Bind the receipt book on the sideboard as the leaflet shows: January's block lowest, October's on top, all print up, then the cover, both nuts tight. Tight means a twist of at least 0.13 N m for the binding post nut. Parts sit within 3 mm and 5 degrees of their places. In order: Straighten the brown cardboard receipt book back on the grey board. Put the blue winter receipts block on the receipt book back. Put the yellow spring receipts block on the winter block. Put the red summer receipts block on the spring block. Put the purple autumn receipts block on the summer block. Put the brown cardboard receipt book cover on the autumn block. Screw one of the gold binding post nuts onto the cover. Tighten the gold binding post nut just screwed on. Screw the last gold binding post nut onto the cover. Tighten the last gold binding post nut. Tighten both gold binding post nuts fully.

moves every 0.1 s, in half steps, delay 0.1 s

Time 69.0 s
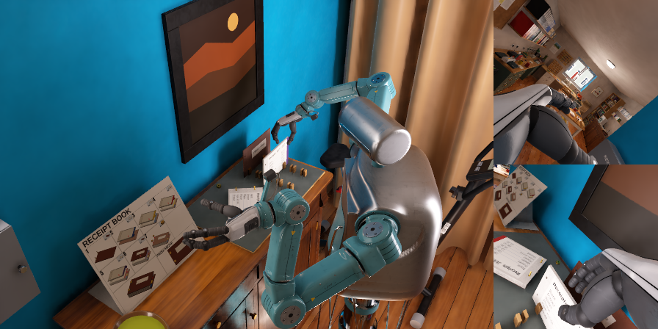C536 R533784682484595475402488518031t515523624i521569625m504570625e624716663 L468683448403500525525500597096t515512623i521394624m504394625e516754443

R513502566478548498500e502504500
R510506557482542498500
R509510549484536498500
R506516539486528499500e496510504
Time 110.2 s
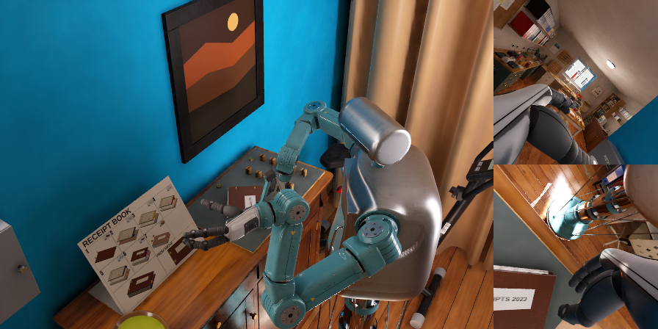C536 R511800600431570516554566447031t515524625i521570626m504570625e567741663 L468683448403500525525500597096t515512623i521394624m504394625e516754443

R497494514500500498500
R500500502
hold
hold
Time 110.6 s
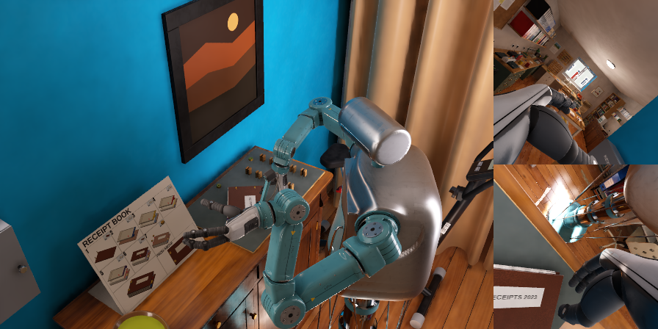C536 R511798603431571515555564447031t515524625i521570626m504570625e568740663 L468683448403500525525500597096t515512623i521394624m504394625e516754443

Rt500496501i500505501m500496498
Rt499485502i498517502m500483486
Rt500475501i496527500m501474467
Rt500471498i495526498m502480461
Rt500476496i496520496m502491468
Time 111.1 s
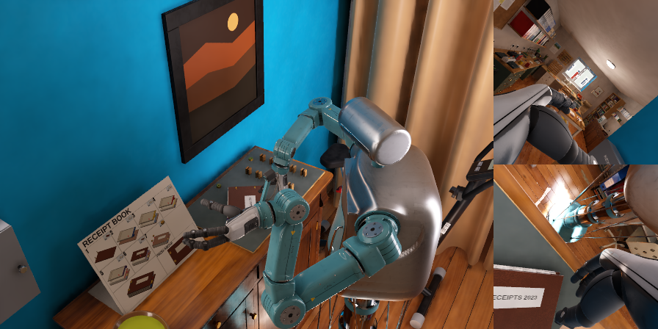C536 R511798603431571515555564447048t515506626i518591627m505548603e568740663 L468683448403500525525500597096t515512623i521394624m504394625e516754443

Rt500486497m501498480
hold
Rm500499495
R498500500500502500500m500500498
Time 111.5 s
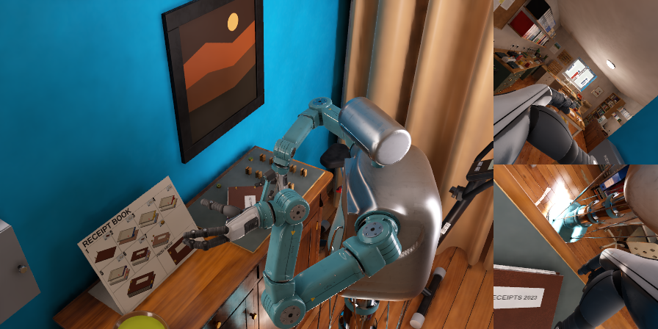C536 R511798603431571515555564447072t515488623i515605624m506544576e568740663 L468683448403500525525500597096t515512623i521394624m504394625e516754443

R494502501496510500500
R490502503494520499500
R485504505490530497500
R481506506488538497500
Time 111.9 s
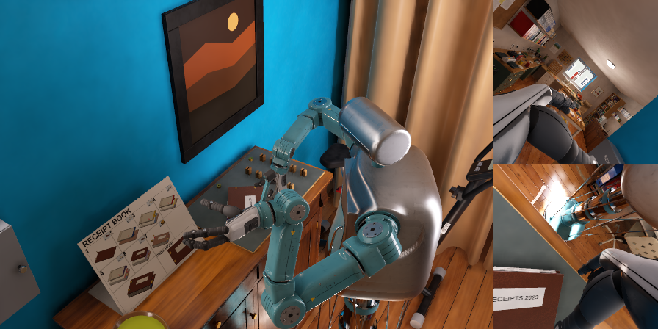C536 R510799603434572520550562440072t515488623i515606624m506544575e568741663 L468683448403500525525500597096t515512623i521394624m504394625e516754443

R475506508486548497500
R473506507484554496500
R469508507482558496500e488500495
R467510509480562496500e490504495
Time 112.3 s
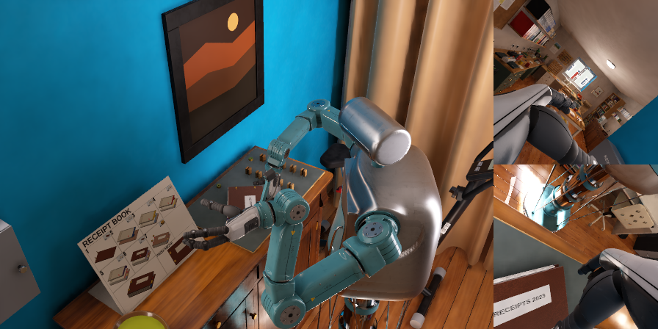C536 R505801605446577534526554419072t515488623i515606624m506544575e565742662 L468683448403500525525500597096t515512623i521394624m504394625e516754443

R465508510478566496500e492510495
R465510512478568496500e491512493
R462512514478570496500e489510493
R462512514478572496500
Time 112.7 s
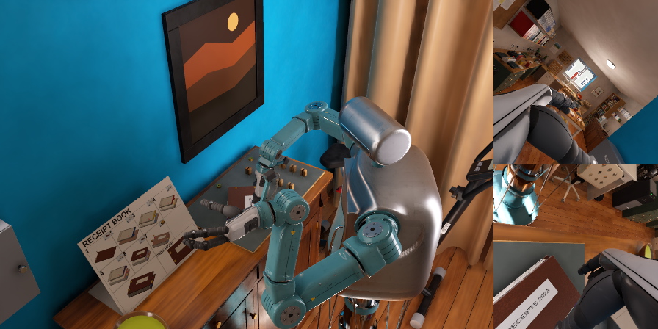C536 R498803608468585543484540410072t515488623i515606624m506544575e563744660 L468683448403500525525500597096t515512623i521394624m504394625e516754443

R462512514476574496500
R462512516476574496500
R464516516478572496500
R466516517478570496500
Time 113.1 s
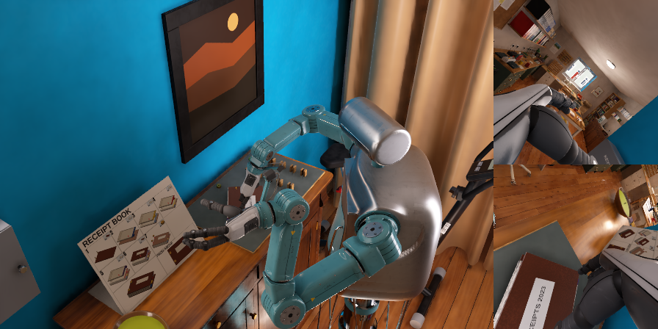C536 R491806611494592538440527425072t515488623i515606624m506544575e560747658 L468683448403500525525500597096t515512623i521394624m504394625e516754443

R468518517478568496500
R468518517480564496500
R472520517482560496500e491510491
R474520515482556496500e491508491
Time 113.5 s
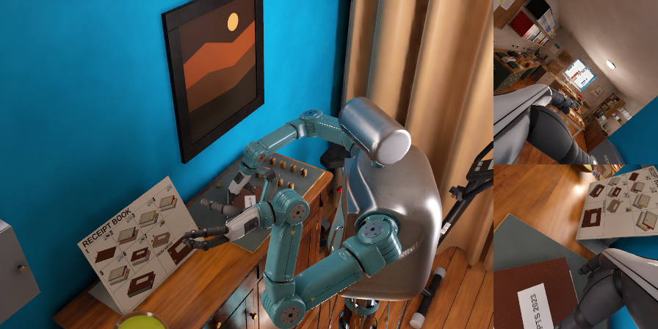C536 R485810614513597522411521459072t515488623i515606624m506544575e558750656 L468683448403500525525500597096t515512623i521394624m504394625e516754443

R478524514484550498500
R483526510486544499500
R489526509490534499500
R493528507492526497500
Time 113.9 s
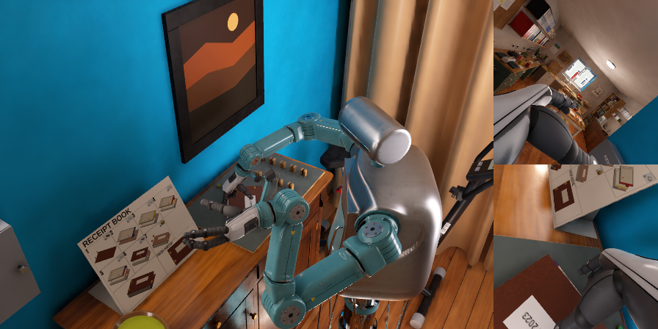C536 R481815616520598505403520490072t515488623i515606624m506544575e557753654 L468683448403500525525500597096t515512623i521394624m504394625e516754443

R500530504496514500500
R506530503
R510522501
R512512499
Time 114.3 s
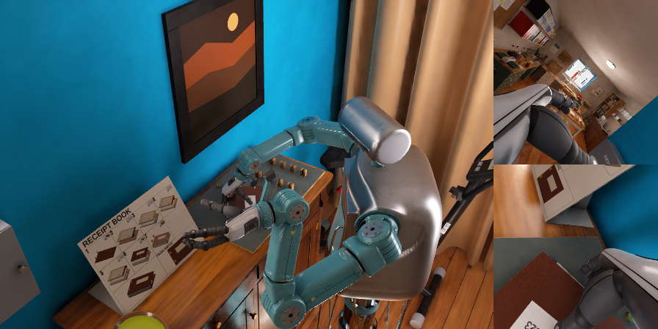C536 R481821617521598500402521498072t515488623i515606624m506544575e558756653 L468683448403500525525500597096t515512623i521394624m504394625e516754443

R514506499
R512502501
R510500501
R510500501
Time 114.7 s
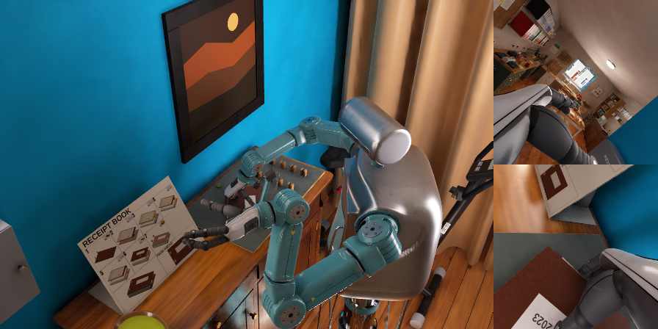C536 R484822617520598501402520498072t515488623i515606624m506544575e560756655 L468683448403500525525500597096t515512623i521394624m504394625e516754443

hold
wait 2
R502500500i500498501
hold
R494496499
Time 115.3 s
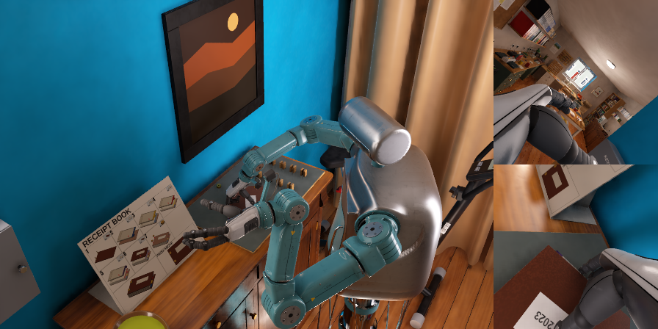C536 R485822617520598501402520498072t515488623i515606623m506544575e560756655 L468683448403500525525500597096t515512623i521394624m504394625e516754443

R488490499
R492478499499500510500
R508468499500500520500
R545472489501500532500i500501500
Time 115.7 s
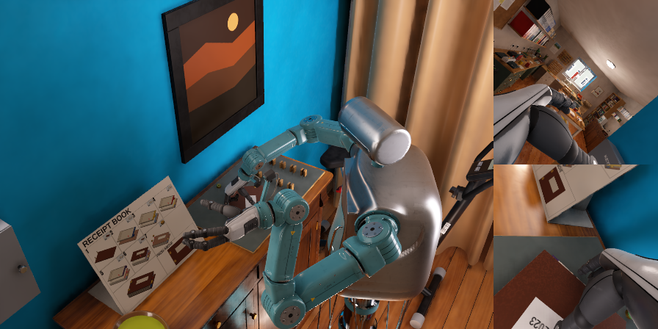C536 R484818617514599501401514498071t515488623i515605624m506544575e562755657 L467683448403500525525500597096t515512623i521394624m504394625e516754443

R577484476500500542500
R584498480498500542500
R571508491497500534500
R540518498498500524500
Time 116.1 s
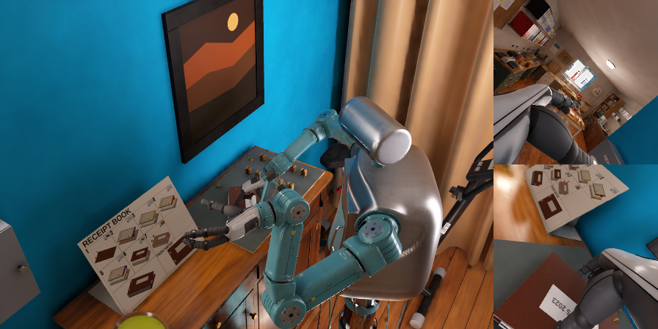C536 R498817614485599500401485498071t515488623i515604624m506544575e580755664 L468683448403500525525500597096t515512623i521394624m504394625e516754443

R512522499499500514500
R494518497
R488508499
R486502499e486498499
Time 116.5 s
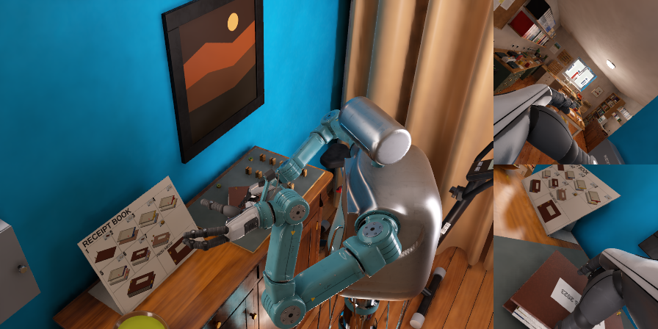C536 R499820613479598500402479498071t515488623i515604624m506544575e582757664 L468683448403500525525500597096t515512623i521394624m504394625e516754443

R488500501
hold
hold
hold
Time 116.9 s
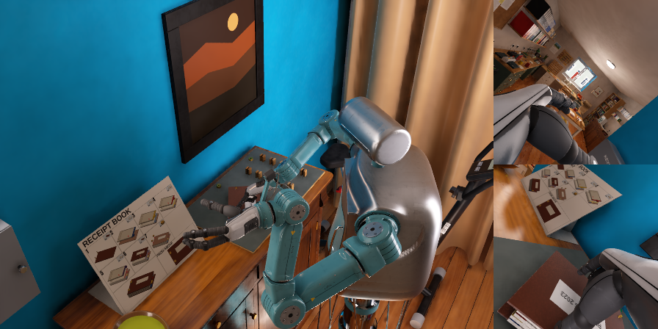C536 R497820613480598499402480498071t515488623i515604624m506544575e581756664 L468683448403500525525500597096t515512623i521394624m504394625e516754443

hold
R504496500
R508488501
R498470500501500494500
R486458499501500486500
R486468499501498488500
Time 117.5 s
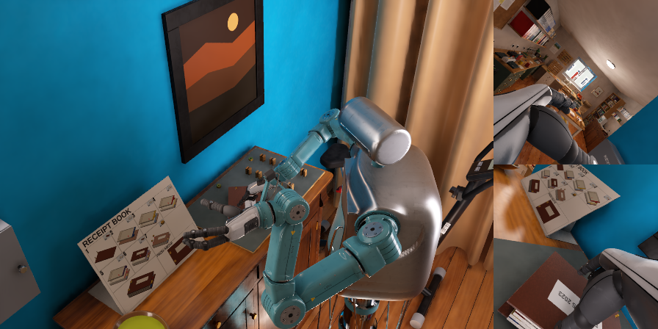C536 R497816614482598500402482498071t515488623i515604624m506544575e580754664 L468683448403500525525500597096t515512623i521394624m504394625e516754443

hold
hold
hold
hold
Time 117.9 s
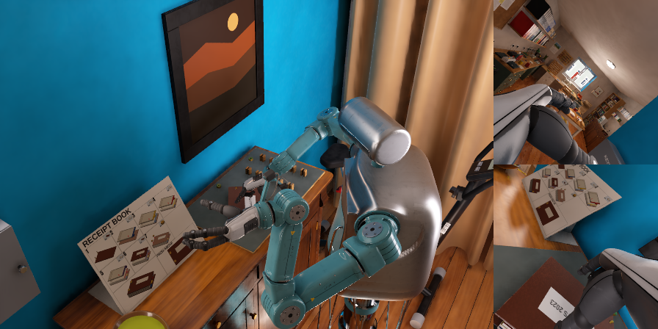C536 R496813613486599500401486497071t515488623i515604624m506544575e579753664 L468683448403500525525500597096t515512623i521394624m504394625e516754443

R500502522498506500500t500503501i500496501
R501504546498512498500t500508501i500491501
R501506570498518498500t500511501i500487501
R499508586498522498500t500511501
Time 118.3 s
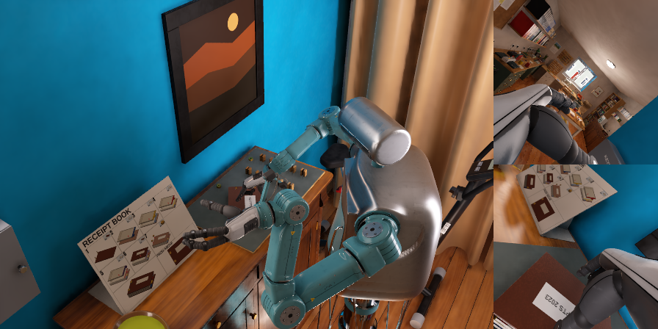C536 R496814620487599500401487503063t515493624i516597626m506544575e582751666 L468683448403500525525500597096t515512623i521394624m504394625e516754443

R500510602498526496500t500510498i500491492
R500510615498530496500t500511492i500490485
R499512627498534496500t500512486i500489483
R499512633498534496500t501511484i501490488
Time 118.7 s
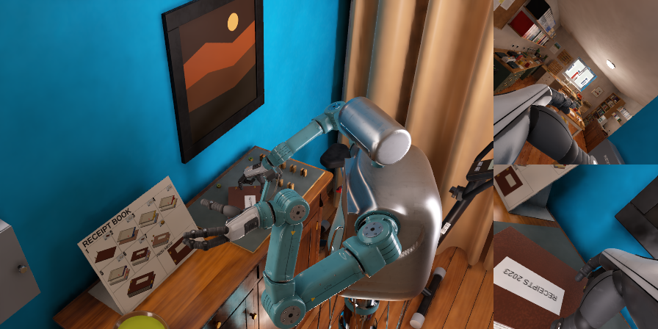C536 R496816642490599501403490523040t516508621i516582616m506544575e588747668 L468683448403500525525500597096t515512623i521394624m504394625e516754443

R500512637499534494500t501509488i501497495
R500512639499536494500t500505494i500497499
R498512637498536496500t500503498i500497500e490496499
R498512635498534496500i500499500
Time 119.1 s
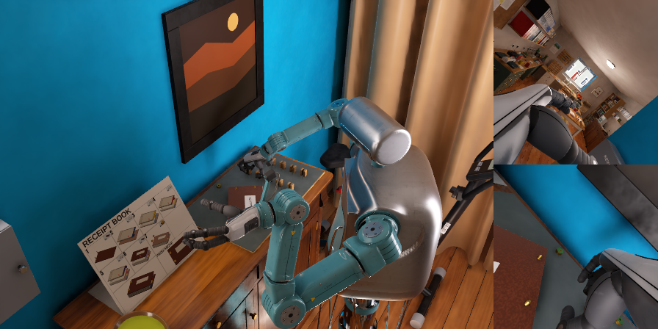C536 R496818672494600501412495547027t516518607i516575608m506544575e588745668 L468683448403500525525500597096t515512623i521394624m504394625e516754443

R499512629498532496500t500504499i500497499m500500499
R500514621500532496500t500502500i500499500
R497512608500528496500i500497500
R496510596500524496500t501504500i501495499m500500497
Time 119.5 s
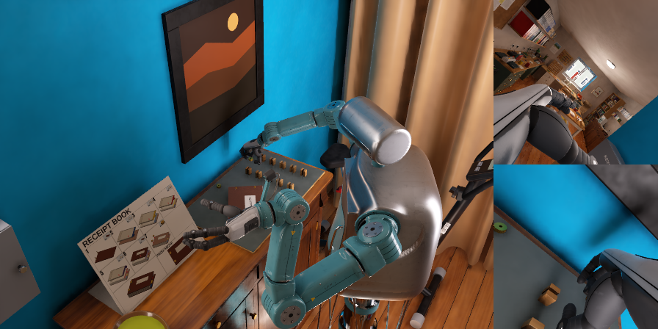C536 R496821698498600500426498567023t516520606i517573607m506544574e581749666 L468683448403500525525500597096t515512623i521394624m504394625e516754443

R496510578500520496500t500499500i500499500m500500501
R498510560500516498500t500501500i500501500m500500501
R499512534t500499500
R499512512
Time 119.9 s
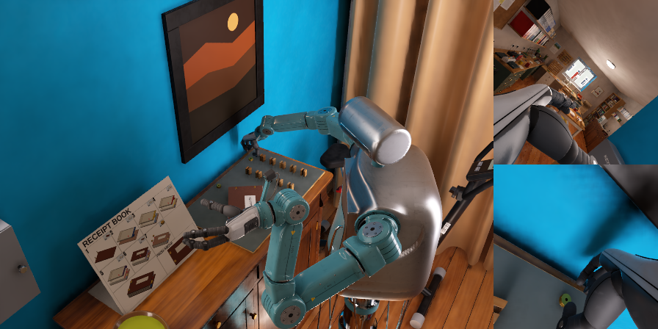C536 R496823714500600499435500576021t516521606i517571607m506544574e573752662 L468683448403500525525500597096t515512623i521394624m504394625e516754443

R500506500502500498500
R500502498
hold
hold
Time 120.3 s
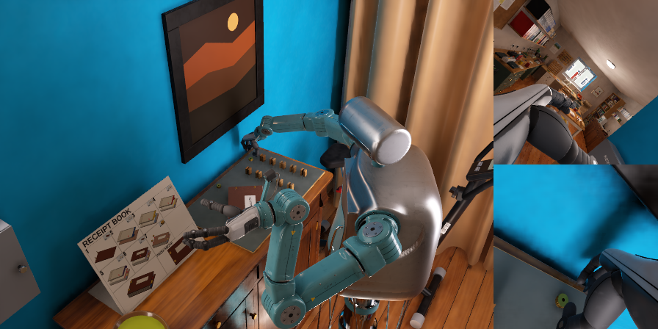C536 R496824714500600500435500576022t517521606i517572607m506544574e572753662 L468683448403500525525500597096t515512623i521394624m504394625e516754443

R500516500t500501500
R500532500t500504499i500497499m500500499
R500540502t500502500i500498500m500499500
R500536502t500502500i500498500m500499500
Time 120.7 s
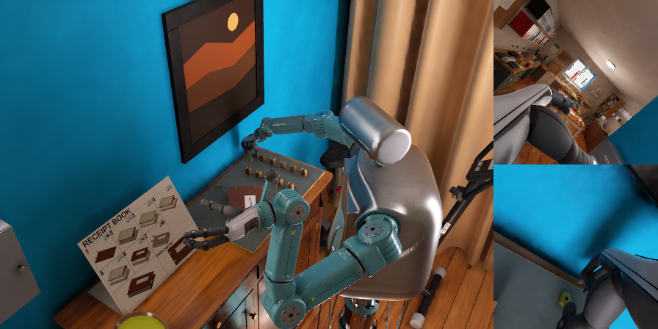C536 R496829714500600500435500576019t517523606i517571607m506544574e570756660 L468683448403500525525500597096t515512623i521394624m504394625e516754443

R500530500t501506499i501495499m500500498
R500522500t500499500i500499500m500501500
R500512500t500503499i500496499m500500499
Rt500498501i500502501m500500502
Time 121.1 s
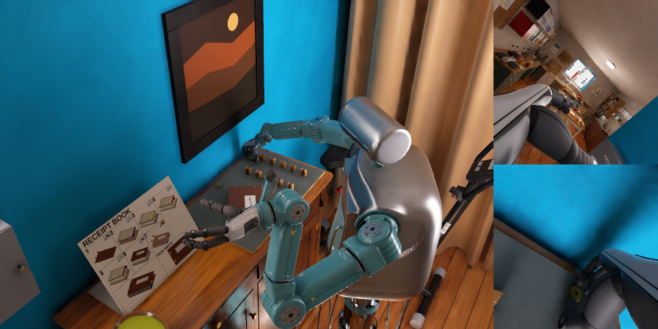C536 R496834714500600500435500576015t517526606i517567607m506544573e567759658 L468683448403500525525500597096t515512623i521394624m504394625e516754443

Rm500500501
hold
Rt500502500i500498500
Rt500505500i500496501
hold
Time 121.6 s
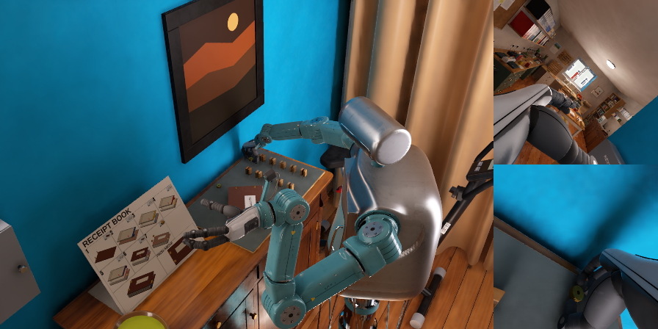C536 R496835714500600500435500576015t517526606i517568607m506544574e567759658 L468683448403500525525500597096t515512623i521394624m504394625e516754443

Ri500496500
Rt501502500i501495500
hold
R500500500t500502500i500499500
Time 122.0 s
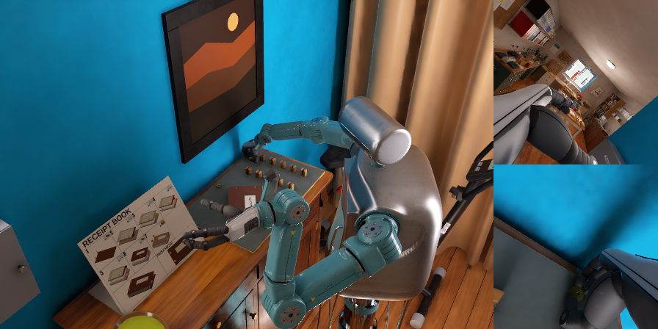C536 R496835714500600500435500576008t517530606i518563608m506544574e567759658 L468683448403500525525500597096t515512623i521394624m504394625e516754443

Rt500503498i501496498m500500499
Rt500508496i501491495m500500497
Rt501511494i502488493
Rt501510495i502490494m500500497
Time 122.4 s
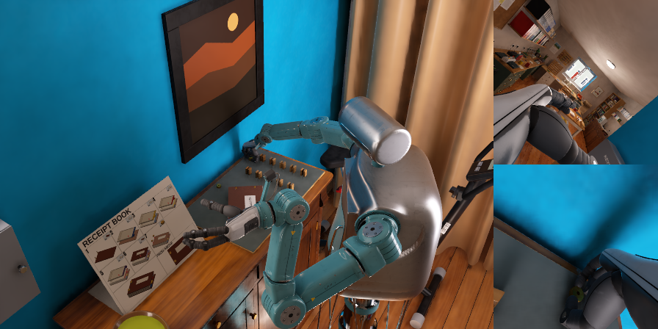C536 R496835714500600500435500576007t517531606i518562608m506544572e567759658 L468683448403500525525500597096t515512623i521394624m504394625e516754443

Ri502489495m500500497
Rt501509496m500500497
Ri501490495m500500497
R500498500t500508497i502490496m500500497
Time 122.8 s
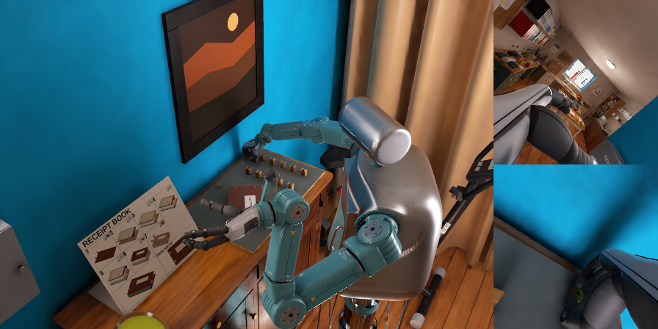C536 R496835714500600500435500576007t518531606i518562608m506544569e567759658 L468683448403500525525500597096t515512623i521394624m504394625e516754443

R500494500t500507497i502491496m500500497
R500488500m500500497
R500476500t500506497i501492496m500500497
R502468498500498500500i501493496
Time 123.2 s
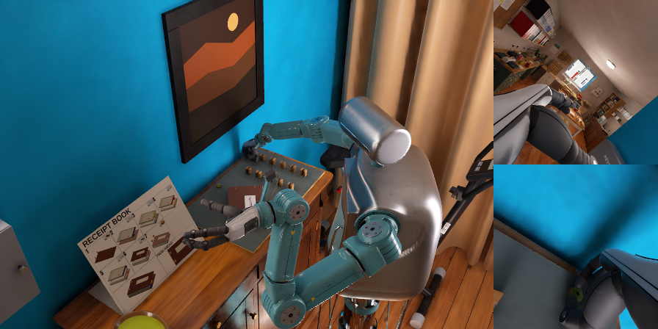C536 R496833714500600500435500576007t518531607i518562608m506544565e569757659 L468683448403500525525500597096t515512623i521394624m504394625e516754443

R509470493500488502500t500505498i501494497m500501498
R518474484502476502500e549470529
R525478476502464502500
R529480471500454502500t499504498
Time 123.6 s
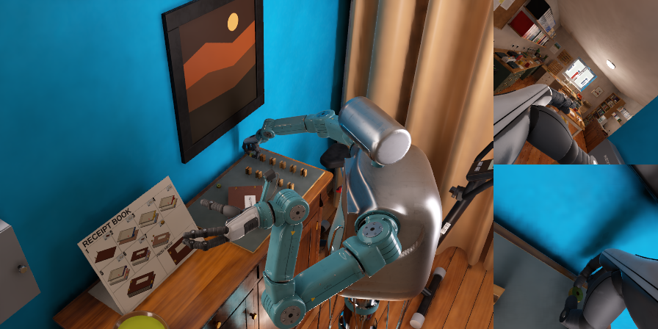C536 R499827712499600501427499568008t518531607i518562608m506545563e578751664 L468683448403500525525500597096t515512623i521394624m504394625e516754443

R532480467498444502500
R534480467500438500500
R534482465500432500500
R534484463500430500500
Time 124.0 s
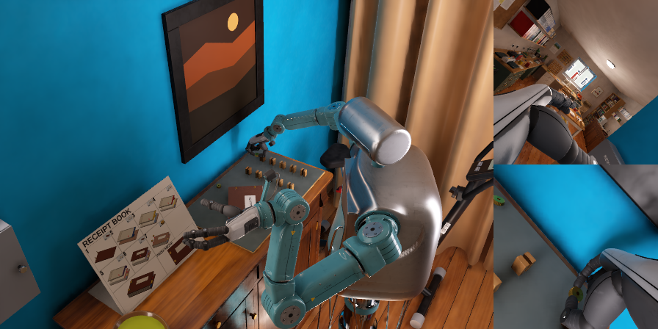C536 R505823705499600501406498533007t517531607i519562608m506545563e589747668 L468683448403500525525500597096t515512623i521394624m504394625e516754443

R534484463498426500500
R534484461498422500500
R534486461498420500500
R534488461500420500500
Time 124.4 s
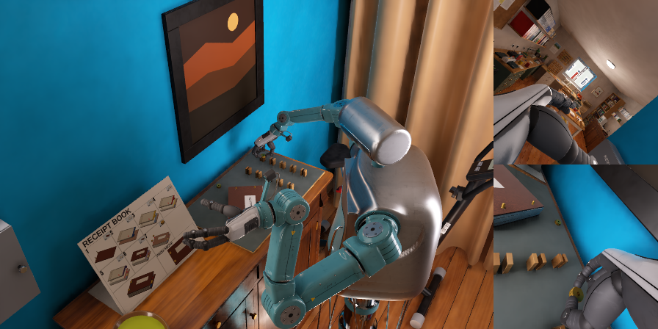C536 R513819697498600501402499480007t517531607i519562608m506545563e591747668 L468683448403500525525500597096t515512623i521394624m504394625e516754443

R534488461500420500500
R534490463498422498500
R532492465498428498500
R528494467498432498500
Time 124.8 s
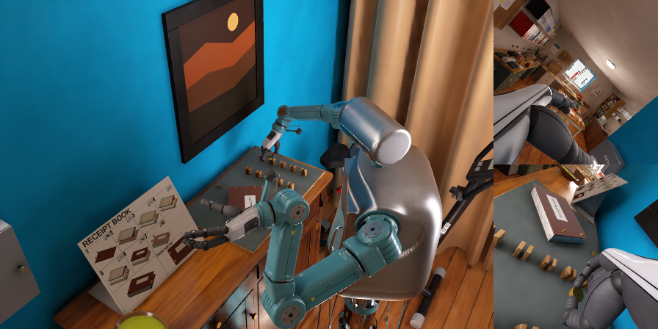C536 R520817690499600500428499430007t517531607i519562608m506545563e587749667 L468683448403500525525500597096t515512623i521394624m504394625e516754443

R527496471500438498500
R523498474500446498500e478500496
R518500480500458498500e484498496
R514502483498468498500e484502496
